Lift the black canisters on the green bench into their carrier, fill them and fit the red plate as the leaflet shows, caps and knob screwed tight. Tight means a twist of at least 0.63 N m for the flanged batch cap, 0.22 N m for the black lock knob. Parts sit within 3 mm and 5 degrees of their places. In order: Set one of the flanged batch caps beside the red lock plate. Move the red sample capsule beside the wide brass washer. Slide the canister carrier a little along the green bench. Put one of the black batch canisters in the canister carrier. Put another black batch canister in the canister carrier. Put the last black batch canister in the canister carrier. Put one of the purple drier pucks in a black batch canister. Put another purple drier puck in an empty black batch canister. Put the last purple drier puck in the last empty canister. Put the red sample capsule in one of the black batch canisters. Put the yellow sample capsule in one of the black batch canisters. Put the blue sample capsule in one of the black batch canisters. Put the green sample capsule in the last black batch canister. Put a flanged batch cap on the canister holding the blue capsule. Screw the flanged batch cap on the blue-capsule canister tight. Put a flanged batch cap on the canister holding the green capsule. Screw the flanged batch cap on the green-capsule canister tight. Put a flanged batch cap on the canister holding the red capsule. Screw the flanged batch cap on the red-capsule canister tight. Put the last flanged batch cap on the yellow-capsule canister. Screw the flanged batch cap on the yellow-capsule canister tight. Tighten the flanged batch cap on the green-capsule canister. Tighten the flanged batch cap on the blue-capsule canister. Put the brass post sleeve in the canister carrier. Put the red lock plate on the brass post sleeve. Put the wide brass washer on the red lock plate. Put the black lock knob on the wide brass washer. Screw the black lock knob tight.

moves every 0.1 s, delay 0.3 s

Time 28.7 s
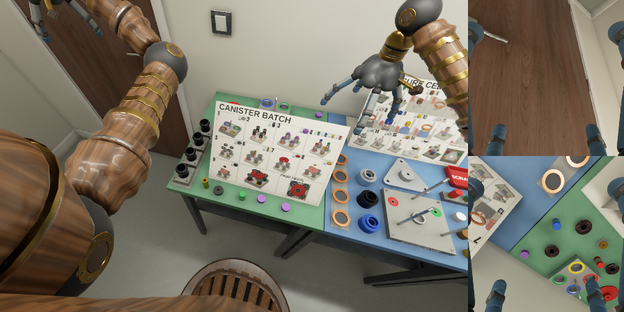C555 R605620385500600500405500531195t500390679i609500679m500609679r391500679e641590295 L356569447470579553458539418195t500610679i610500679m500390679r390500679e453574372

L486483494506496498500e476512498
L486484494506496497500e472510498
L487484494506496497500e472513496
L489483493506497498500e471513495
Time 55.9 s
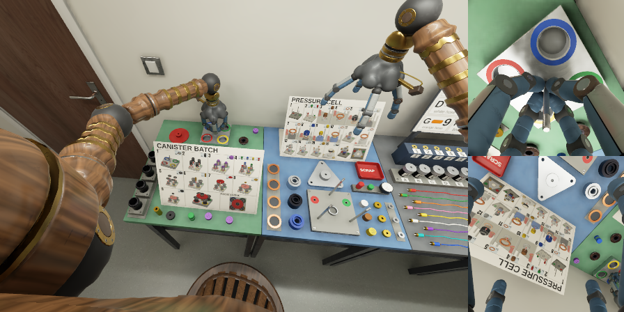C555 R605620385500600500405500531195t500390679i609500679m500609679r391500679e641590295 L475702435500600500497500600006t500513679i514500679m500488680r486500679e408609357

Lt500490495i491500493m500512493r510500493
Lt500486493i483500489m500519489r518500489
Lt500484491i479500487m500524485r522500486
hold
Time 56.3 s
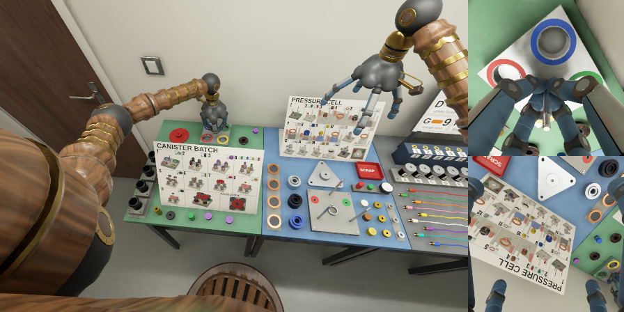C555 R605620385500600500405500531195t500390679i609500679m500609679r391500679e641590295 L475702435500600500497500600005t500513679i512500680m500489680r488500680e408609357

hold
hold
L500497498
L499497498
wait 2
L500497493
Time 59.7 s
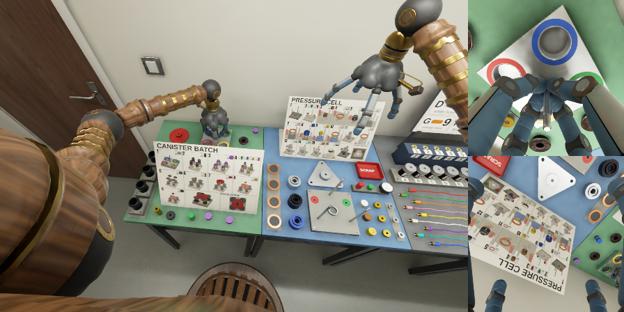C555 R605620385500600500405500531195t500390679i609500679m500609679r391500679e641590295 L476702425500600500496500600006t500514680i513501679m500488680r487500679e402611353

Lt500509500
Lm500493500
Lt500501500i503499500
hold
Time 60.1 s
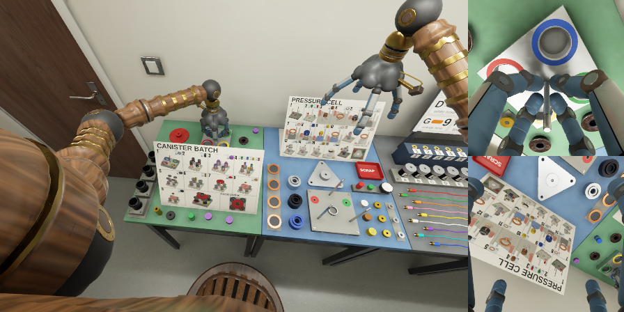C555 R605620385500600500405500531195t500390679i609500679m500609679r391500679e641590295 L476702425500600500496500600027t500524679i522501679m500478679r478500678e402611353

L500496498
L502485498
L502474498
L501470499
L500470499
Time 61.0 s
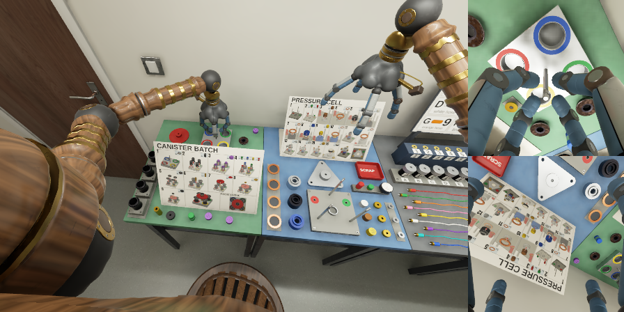C555 R605620385500600500405500531195t500390679i609500679m500609679r391500679e641590295 L476688424500600501496499600030t500525679i525500679m500475679r475500679e398605354

L467483484499495500500e473496486
L456489479500494500500t500503500i503500500m500497500r497500500e465500478
L451494477499493500500t500509500i509500500m500491500r491500500e463502473
L450497476499493500500t500513500i513500500m500487500r486500500e465503471
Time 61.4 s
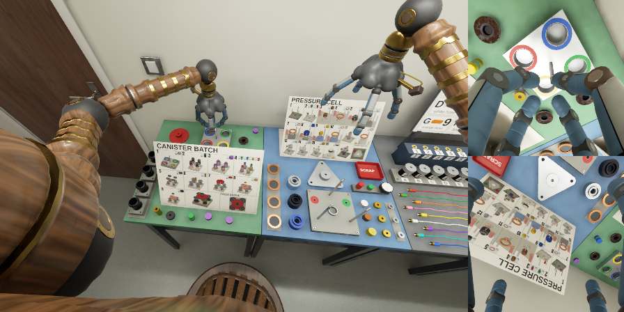C555 R605620385500600500405500531195t500390679i609500679m500609679r391500679e641590295 L470678422500600501494499600030t500525679i525500679m500475679r475500679e389601351

L451500476499492500500r489500500e467504469
L451502477499491500500e470504468
L451503477499491500500
L452504477499492500500
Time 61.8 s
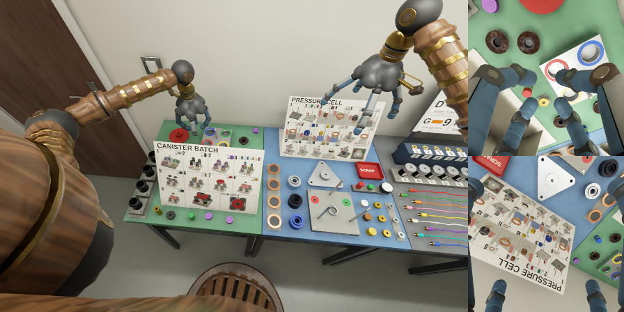C555 R605620385500600500405500531195t500390679i609500679m500609679r391500679e641590295 L449676412500600501483499599050t500536679i534500678m500466678r465500679e371602336

L452506477499492500500i501500500
L452508477499492500500
L453512477499493501500
L457516479499494501500
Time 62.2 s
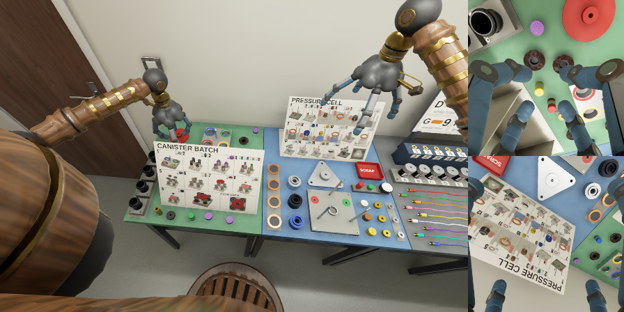C555 R605620385500600500405500531195t500390679i609500679m500609679r391500679e641591295 L427678402501600500470500596057t500538679i538500679m500462679r462500679e358605319

L468519484500496500500e491505477
L480520489500497500500
L491511494
hold
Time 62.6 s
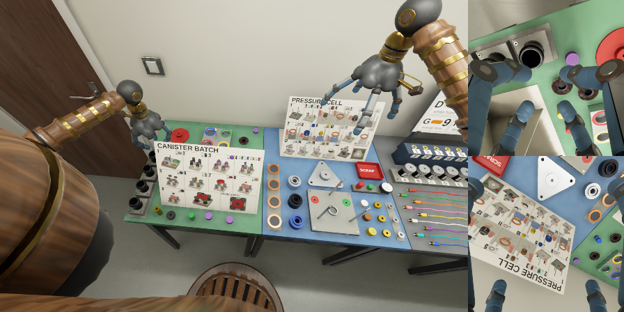C555 R606620385500600500405500531195t500390679i609500679m500609679r391500679e642591296 L407684394501600500461501592057t500538679i539500679m500462679r462500679e351607303

hold
L500499499
L500501499
L499510499500499501500
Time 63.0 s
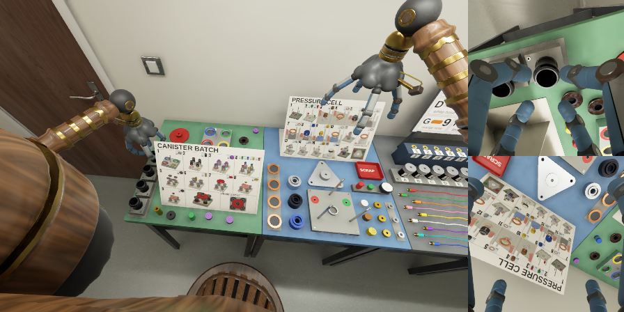C555 R606620385500600500405500531195t500390679i609500679m500609679r391500679e642590296 L403689392501600500459501591057t500538679i539500679m500462679r462500679e350608301

L498518500
L499520500
L500517499501500501500
L501508499
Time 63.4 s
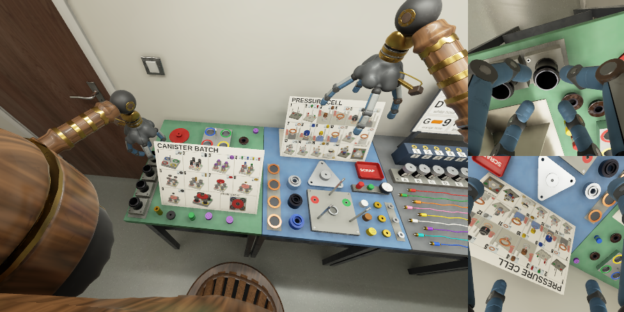C555 R606620385500600500405500531195t500390679i609500679m500609679r391500679e641590296 L402692392500600499458501591057t500538679i539500679m500462679r462500679e351610301

hold
hold
L500499498t500496500i497500500m500503500r503500500
Lt500490500i492500500m500508500r509500500
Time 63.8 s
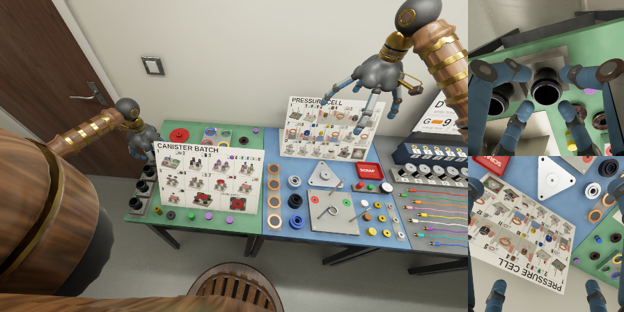C555 R606620385500600500405500531195t500390679i609500679m500609679r391500679e642590296 L402698392499600500458500591057t500538679i539500679m500462679r462500679e352612301

Lt500487500i488500500m500511500r512500500
Lt500494500i488500500m500512500r512500500
Lt500500499i495500500m500501500r502500500
Lt500493497i494500497m500507497r507500497
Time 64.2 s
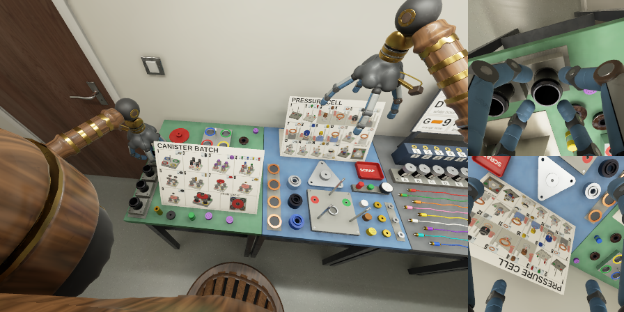C555 R606620385500600500405500531195t500390679i609500679m500609679r391500679e641590296 L402698392499600500458500591046t500532679i534500679m500466679r466500679e352612301

Lt500485493i484500491m500517491r518499490
L501499499t500478490i474500485m500527485r528499484
Lt500478489i472500484m500530483r530500483
hold
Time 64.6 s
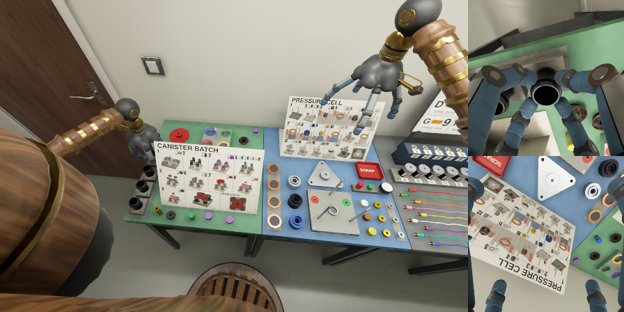C555 R606620385500600500405500531195t500390679i609500679m500609679r391500679e641590296 L402698392499600500458500591039t500528679i529500679m500470679r470500679e352612301

hold
L501490498m499530483
L501482498
L501478499
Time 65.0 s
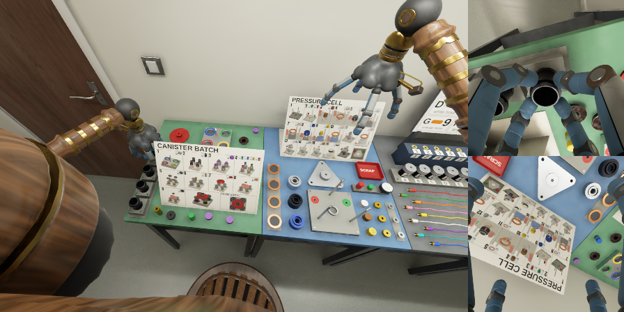C555 R606620385500600500405500531195t500390679i609500679m500609679r391500679e642590295 L402698392499600500458499591038t500527679i528500678m500470679r471500679e352612301

L502477500
L511477506499501500500
L521479514499502500500
L532483521500503500500
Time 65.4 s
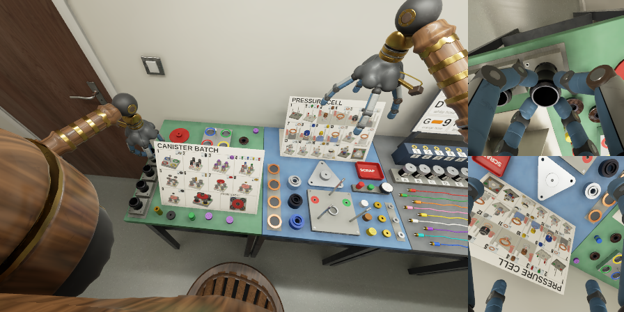C555 R606620385500600500405500531195t500390679i609500679m500609679r391500679e642590296 L403690392499600500458499591038t500527679i528500678m500470679r471500679e351609301

L539486526500504500500
L542490527500505500500i473498484
L542492528501505500500e527494543
L542494527501505500500e529494542
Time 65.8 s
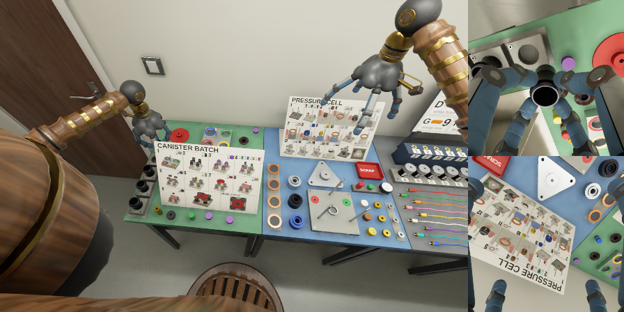C555 R606620385500600500405500531195t500390679i609500679m500609679r391500679e642590296 L415683401499600500462500593038t500527679i528500678m500470679r471500679e357606315

L542496527501505500500e532496540
L542498528501506500500e535497539
L542499528501506500500e537497537
L543501527501505500500e540498535
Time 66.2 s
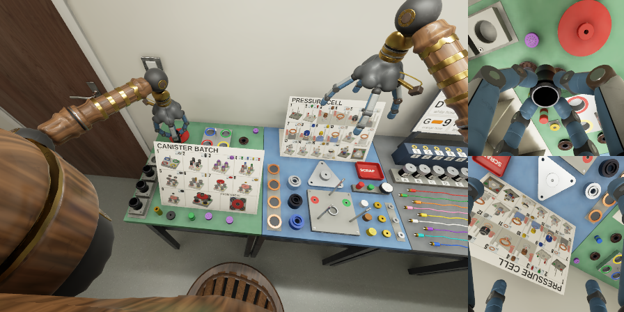C555 R605620385500600500405500531195t500390679i609500679m500609679r391500679e641590295 L434681414499600500470500595037t500527679i528499678m499470679r471500679e369604333

L542502527501505500500e542498533
L541505527501505500500e544499530
L539508526501504499500e544500527
L531513520502503500500e538502520
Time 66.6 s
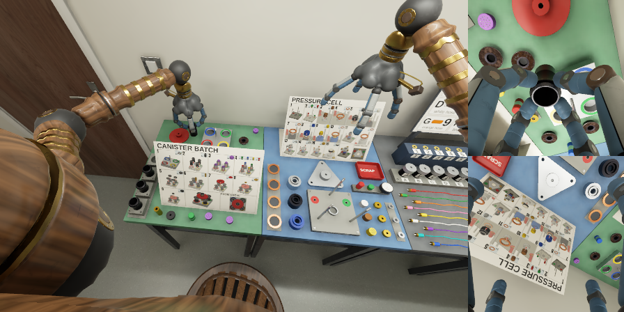C555 R605620385500600500405500531195t500390679i609500679m500609679r391500679e641590295 L453683427499600499478501598037t500527679i528499678m499470679r471500679e386603348

L520514513502502500500e528504512
L508508505
L501502500
hold
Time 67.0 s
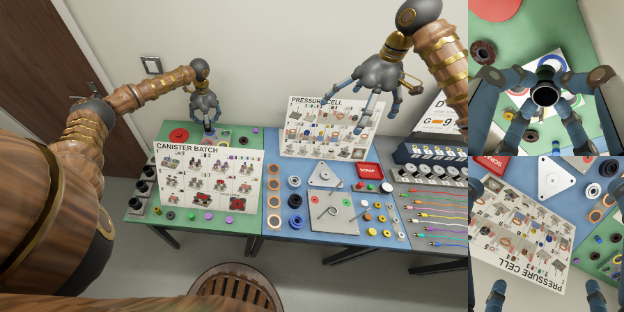C555 R605620384500600500405500531195t500390679i609500679m500609679r391500679e641590295 L466688436499600499483501599037t500527679i528499678m499470679r471500679e401603356

L499498498
hold
hold
L500499499t500480490i473500485m501531482
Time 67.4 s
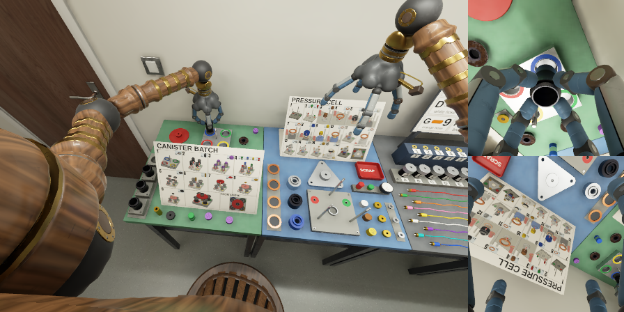C555 R605620384500600500405500531195t500390679i609500679m500609679r391500679e641590295 L467689437499600500483500599037t500527679i528499678m499470679r471500679e401604356

hold
hold
L500498498
hold
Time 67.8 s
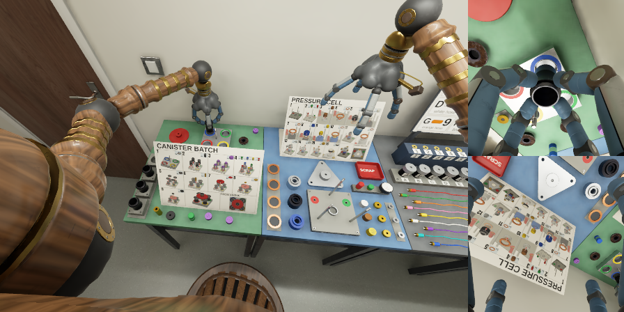C555 R605620385500600500405500531195t500390679i609500679m500609679r391500679e641590295 L467690437499600500483500599037t500527679i528499678m500470679r471500679e401604356

hold
L500509499
L500519500
L500520499
L500516499
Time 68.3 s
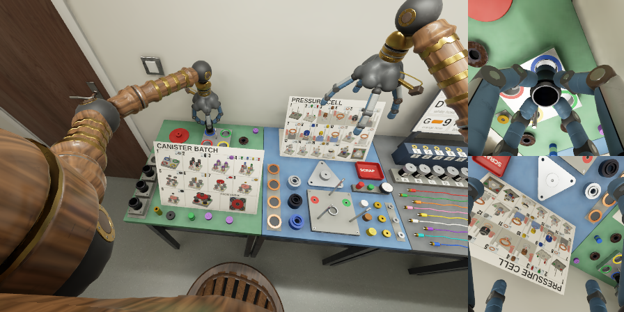C555 R605620385500600500405500531195t500390679i609500679m500609679r391500679e641590295 L467691437500600500483500599037t500527679i528500678m500470679r471500679e402605356

L500509499
hold
hold
hold
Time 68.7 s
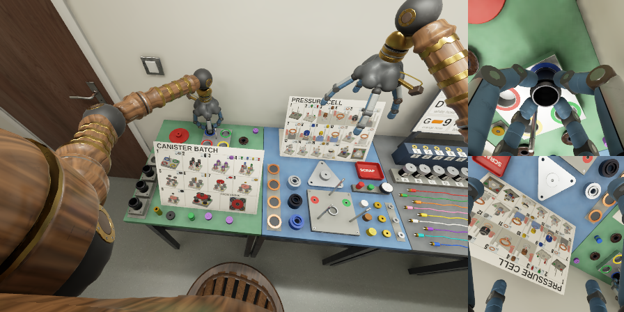C555 R605620385500600500405500531195t500390679i609500679m500609679r391500679e641590295 L466699437500600500483500599037t500527679i528500678m500470679r471500679e404608355

Lt500485492i479499489m500523488r523501488
Lt500495498i493500497m500508497r508500497
Lt500501500i501500500m500499500r499500500
Lt500501500m500499500r499500500
Lt500502500i501500500m500499500r498500500
Lt500502500i502500500m500499500r498500500
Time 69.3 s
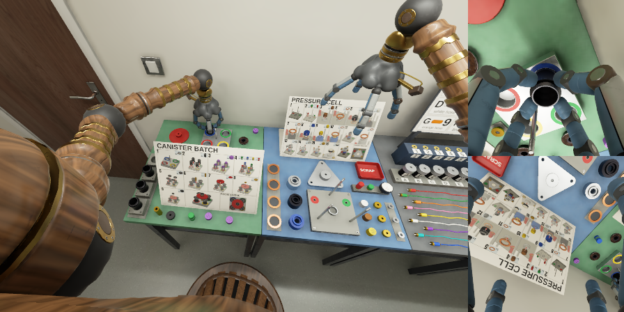C555 R605620385500600500405500531195t500390679i609500679m500609679r391500679e641590295 L467699437500600500483500599041t500529680i530500679m500468679r469499679e404608355

Lt500507499i505500499m500495499r495500499
Lt500507499i507500499m500493499r494500499
Li505500500m500495500r496501500
Li502500501m500499500
L500497498
L500487499
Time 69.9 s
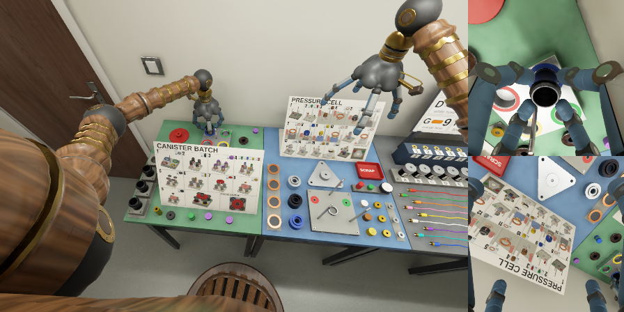C555 R605620385500600500405500531195t500390679i609500679m500609679r391500679e641590295 L467699437499600500483500599054t500536679i536500678m500463678r464499678e404608355

L497475498m500501500
L486470492e484486499
L474470485
L464474477499499500500
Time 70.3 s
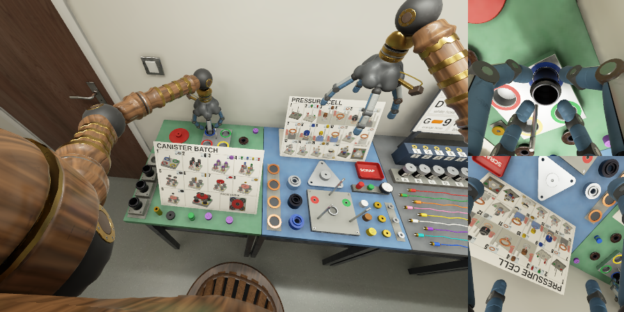C555 R605620385500600500405500531195t500390679i609500679m500609679r391500679e641590295 L467695437500600500483500599055t500537679i537500679m500463678r463500679e402606355

L459479470499498500500t500502500i502500500m500498500r498500500
L458484466499497500500
L458487465499496500500e462497471
L459490464499495500500
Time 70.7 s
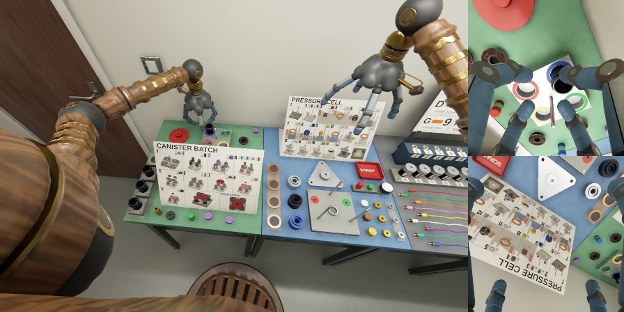C555 R605620384500600500405500531195t500390679i609500679m500609679r391500679e641590295 L454683430499600501482499598055t500537679i537500679m500463678r463500679e385603347

L459491463499495500500
L459494462498495500500
L459496462498494500500
L461498461499494500500e473501460
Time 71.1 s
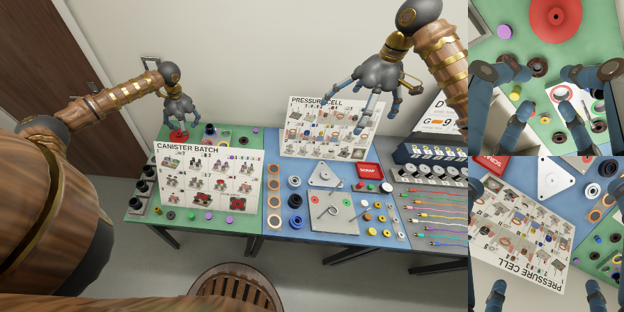C555 R605620385500600500405500531195t500390679i609500679m500609679r391500679e641590295 L436678415499600502476498597058t500539679i538500679m500461679r461500679e367603331

L462500459499494500500e474500458
L462503458499495500500
L464507458498495500500
L468512458499495500500
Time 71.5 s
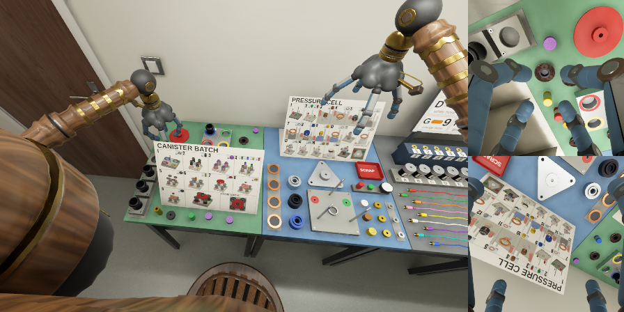C555 R605620385500600500405500531195t500390679i609500679m500609679r391500679e641591295 L418677398500600501467499595058t500539679i538500679m500461679r461500679e353604311

L475518458499496500500
L487522465499497500500
L497523476499498500500
L500514488
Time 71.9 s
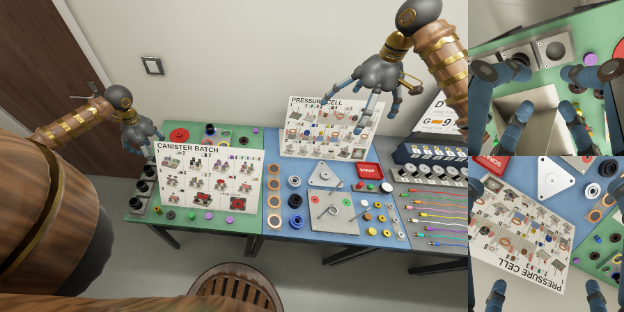C555 R606620385500600500405500531195t500390679i609500679m500609679r391500679e642590296 L403681380500600501460499592058t500539679i538500679m500461679r461500679e346607289

L501504496
hold
hold
L500508499
